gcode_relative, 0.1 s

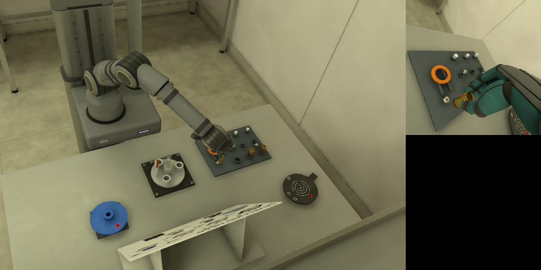R 430 319 89, 1 1 -100, -45 90 0, 11, tips 13 26 104, 20 51 106, 5 49 105. Base. Camera 1074 -185 1085, -56 36 -75, 42 90 12

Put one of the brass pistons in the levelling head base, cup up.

G91 G1 X0.6 Y-21.5 Z0.3 A-0.1 B0.0 C-2.1 S0.0
